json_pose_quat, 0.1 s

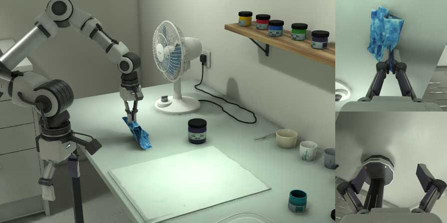R 680 -248 239, 0 -1 -100, 0 -100 1, 96. L 532 475 103, 1 -1 -100, -75 -66 0, 3. Camera 1234 -1062 806, -32 87 -37, 94 33 -2
{"right": {"position": [0.680, -0.248, 0.239], "rotation": [0.003, 1.000, 0.000, -0.001], "gripper": 0.096}, "left": {"position": [0.532, 0.475, 0.103], "rotation": [0.002, 0.911, -0.412, 0.004], "gripper": 0.003}}

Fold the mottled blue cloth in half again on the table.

{"right": {"position": [0.679, -0.248, 0.239], "rotation": [0.002, 1.000, 0.000, -0.001]}, "left": {"position": [0.550, 0.484, 0.132], "rotation": [0.003, 0.946, -0.323, 0.002], "gripper": 0.005}}
